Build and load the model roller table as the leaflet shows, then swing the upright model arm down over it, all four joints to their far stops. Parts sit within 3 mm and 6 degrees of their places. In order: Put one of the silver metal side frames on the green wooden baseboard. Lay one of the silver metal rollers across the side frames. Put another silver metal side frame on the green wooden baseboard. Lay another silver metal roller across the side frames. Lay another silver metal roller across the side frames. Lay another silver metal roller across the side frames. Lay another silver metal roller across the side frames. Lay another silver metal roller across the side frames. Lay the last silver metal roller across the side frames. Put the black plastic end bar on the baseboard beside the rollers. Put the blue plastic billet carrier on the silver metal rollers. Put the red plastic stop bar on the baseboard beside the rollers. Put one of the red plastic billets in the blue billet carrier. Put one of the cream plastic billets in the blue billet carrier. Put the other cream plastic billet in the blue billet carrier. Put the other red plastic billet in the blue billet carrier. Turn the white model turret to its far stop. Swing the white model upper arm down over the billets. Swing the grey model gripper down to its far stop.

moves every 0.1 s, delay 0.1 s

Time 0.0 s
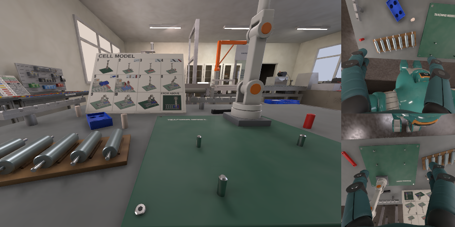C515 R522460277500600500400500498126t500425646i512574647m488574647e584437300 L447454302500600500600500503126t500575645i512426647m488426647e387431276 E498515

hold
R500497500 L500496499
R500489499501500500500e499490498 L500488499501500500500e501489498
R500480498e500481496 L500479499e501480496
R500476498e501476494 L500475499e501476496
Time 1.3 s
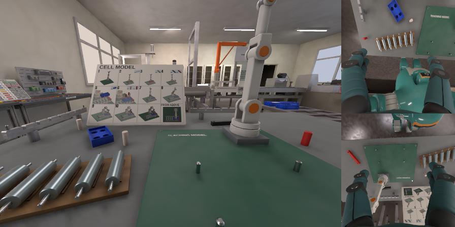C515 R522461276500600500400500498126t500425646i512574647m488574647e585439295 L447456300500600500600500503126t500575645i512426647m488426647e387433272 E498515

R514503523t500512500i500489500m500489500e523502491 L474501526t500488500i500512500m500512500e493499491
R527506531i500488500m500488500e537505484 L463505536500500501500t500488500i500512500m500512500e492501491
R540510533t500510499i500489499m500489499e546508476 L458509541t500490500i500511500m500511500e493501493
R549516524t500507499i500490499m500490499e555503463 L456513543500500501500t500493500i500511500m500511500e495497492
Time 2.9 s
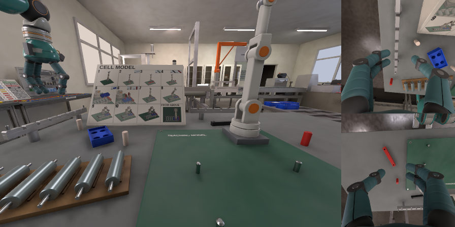C515 R596493282500600500400500498043t500465646i512524647m488524647e632440218 L393508353495600499600505503042t500536646i512477647m488477647e385450279 E498515

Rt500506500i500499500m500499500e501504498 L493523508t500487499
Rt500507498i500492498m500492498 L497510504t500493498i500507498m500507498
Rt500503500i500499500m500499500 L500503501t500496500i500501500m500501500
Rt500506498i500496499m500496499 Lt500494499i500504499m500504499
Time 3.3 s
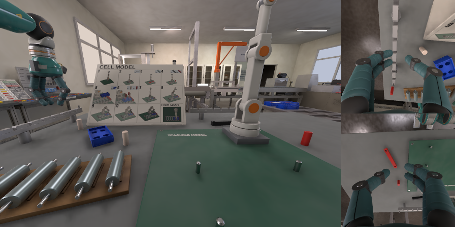C515 R597495281500600500400500498028t500475645i512520646m488520646e632440215 L391517356495600500600505504024t500523645i512482646m488482646e387456282 E498515

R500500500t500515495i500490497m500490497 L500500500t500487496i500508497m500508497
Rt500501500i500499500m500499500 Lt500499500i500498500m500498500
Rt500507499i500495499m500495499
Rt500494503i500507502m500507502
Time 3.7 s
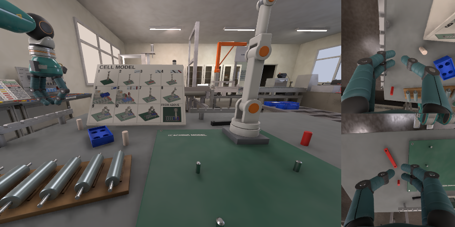C515 R597495281500600500400500498015t500483643i512515645m488515645e632440216 L391517356494600500600506504015t500517644i512485645m488485645e387456282 E498515

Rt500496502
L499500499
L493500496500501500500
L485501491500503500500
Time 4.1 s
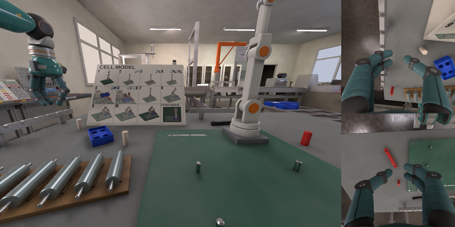C515 R597495281500600500400500498025t500479645i512520646m488520646e632440216 L390517356494600500600506504023t500521645i512480646m488480646e387455281 E498515

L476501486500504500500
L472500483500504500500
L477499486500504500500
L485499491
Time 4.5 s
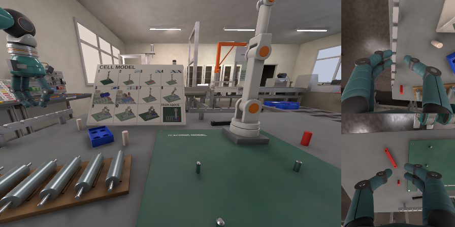C515 R597495281500600500400500498025t500478645i512521646m488521646e632441216 L380517350494600500600506498024t500521645i512480646m488480646e381455276 E498515

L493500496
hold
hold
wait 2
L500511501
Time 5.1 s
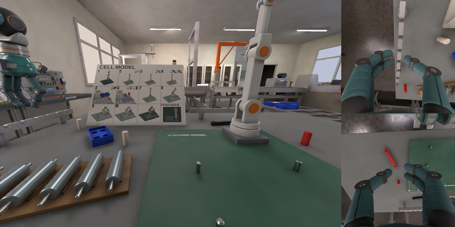C515 R597495281500600500400500498025t500478645i512521646m488521646e632441216 L377517348494600500600506497024t500521645i512480646m488480646e379455273 E498515

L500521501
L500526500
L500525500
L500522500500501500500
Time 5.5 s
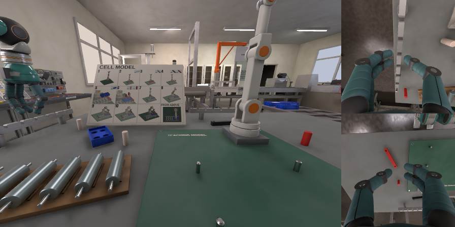C515 R597495281500600500400500498025t500478645i512521646m488521646e632440216 L377524348494600500600506497024t500521645i512480646m488480646e379458274 E498515

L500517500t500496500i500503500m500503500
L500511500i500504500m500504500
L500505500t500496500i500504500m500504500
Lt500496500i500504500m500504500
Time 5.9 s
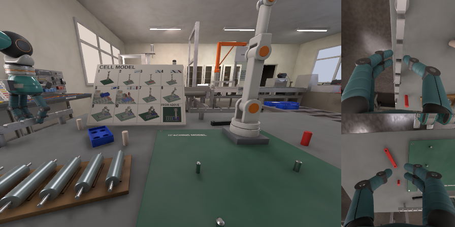C515 R597495281500600500400500498025t500478645i512521646m488521646e632441216 L377532348494600500600506496019t500518645i512482646m488482646e379461274 E498515

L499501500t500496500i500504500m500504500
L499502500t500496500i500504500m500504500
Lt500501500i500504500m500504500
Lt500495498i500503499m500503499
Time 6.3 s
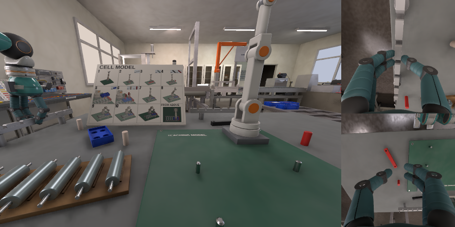C515 R597495281500600500400500498025t500478645i512521646m488521646e632440216 L377533348494600500600506496011t500514645i512486646m488486646e379461274 E498515

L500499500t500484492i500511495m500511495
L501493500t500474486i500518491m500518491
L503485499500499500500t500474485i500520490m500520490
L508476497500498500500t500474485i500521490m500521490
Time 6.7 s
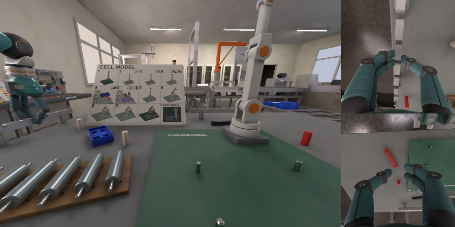C515 R597495281500600500400500498025t500478645i512521646m488521646e632440216 L377532348494600500600506496006t500512644i512489646m488489646e379461274 E498515

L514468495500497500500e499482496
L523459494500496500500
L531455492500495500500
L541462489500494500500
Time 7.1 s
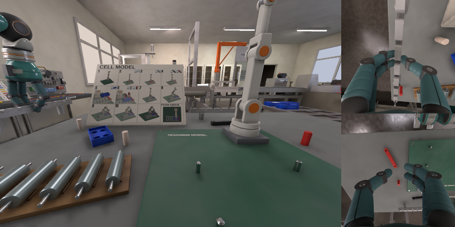C515 R597494281500600500400500498025t500478645i512521646m488521646e632440216 L383519346494600500600506500006t500512644i512489646m488489646e378454272 E498515

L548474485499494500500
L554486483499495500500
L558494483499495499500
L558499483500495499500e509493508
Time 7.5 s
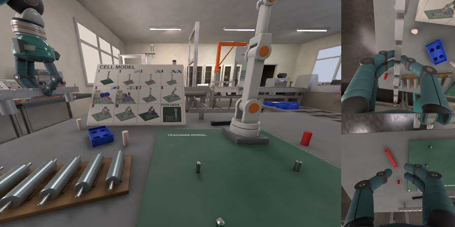C515 R597494281500600500400500498025t500478645i512521646m488521646e632441216 L403507340494600500599506509006t500512644i512489646m488489646e379449271 E498515

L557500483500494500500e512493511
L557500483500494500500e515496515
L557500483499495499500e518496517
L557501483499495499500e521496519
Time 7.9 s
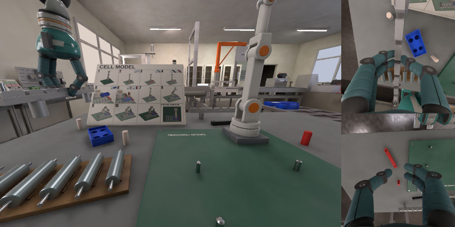C515 R597494281500600500400500498025t500478645i512521646m488521646e632440216 L428506333494600499598506517006t500512644i512489646m488489646e384446276 E498515

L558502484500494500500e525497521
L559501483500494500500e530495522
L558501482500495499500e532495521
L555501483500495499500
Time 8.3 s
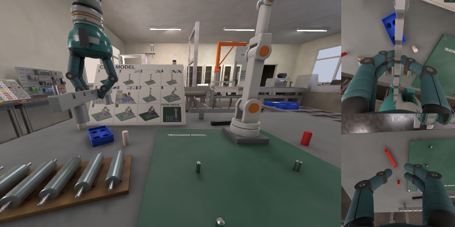C515 R597494281500600500400500498025t500478645i512521646m488521646e632440216 L453507325494600499597506525006t500512644i512489646m488489646e395444285 E498515

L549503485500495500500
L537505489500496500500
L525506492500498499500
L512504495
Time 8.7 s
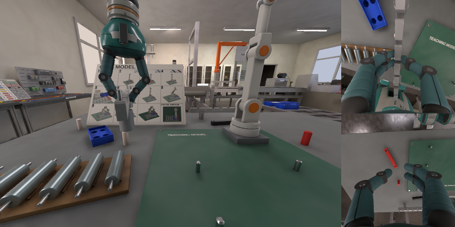C515 R597494281500600500400500498025t500478645i512521646m488521646e632440216 L474508319494600499595506531006t500512644i512489646m488489646e408443292 E498515

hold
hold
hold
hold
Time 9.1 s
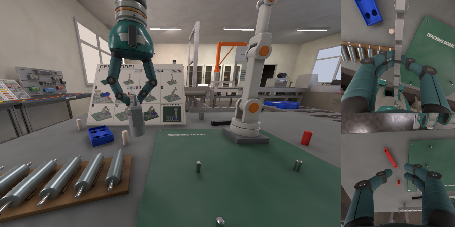C515 R597494281500600500400500498025t500478645i512521646m488521646e632440216 L477510317495600498595506532006t500512644i512489646m488489646e410444293 E498515

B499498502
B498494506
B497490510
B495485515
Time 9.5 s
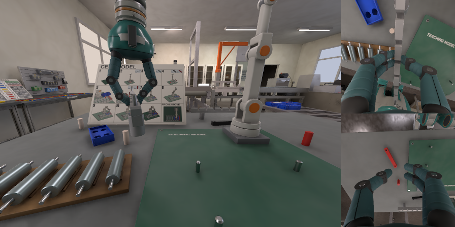C515 R597494281500600500400500498025t500478645i512521646m488521646e632440215 L477510317495600498595505532006t500512644i512489646m488489646e410444294 E498515

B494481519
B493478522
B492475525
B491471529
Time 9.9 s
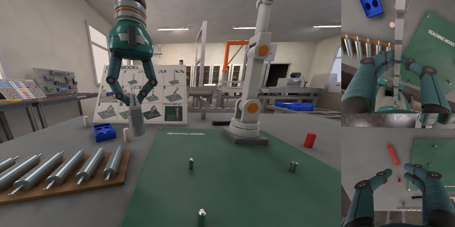C515 R597494281500600500400500498025t500478645i512521646m488521646e631440215 L477510317495600498595505532006t500512644i512489646m488489646e410444295 E498515

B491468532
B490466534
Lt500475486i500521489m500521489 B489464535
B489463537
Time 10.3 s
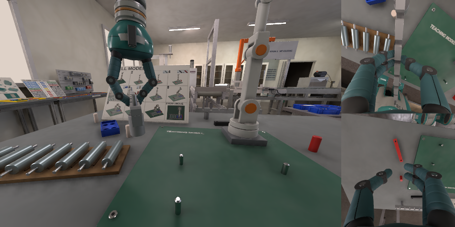C515 R597494281500600500400500498025t500478645i512521646m488521646e631440215 L477510317495600498595505532006t500512644i512489646m488489646e409444295 E498515

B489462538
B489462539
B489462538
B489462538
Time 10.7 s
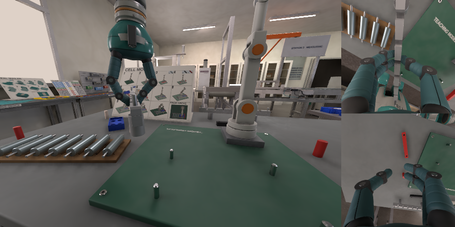C515 R597494281500600500400500498025t500478645i512521646m488521646e630440214 L477510317495600498595505532006t500512644i512489645m488489646e409444295 E498515

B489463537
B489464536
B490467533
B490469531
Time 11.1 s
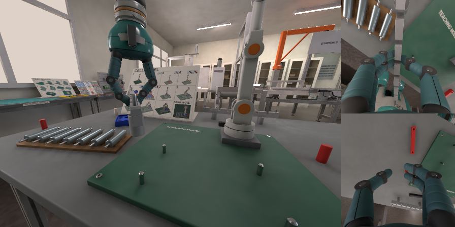C515 R597494281500600500400500498025t500478645i512521646m488521646e631440215 L477510317495600498595506532006t500512644i512489645m488489646e409444295 E498515

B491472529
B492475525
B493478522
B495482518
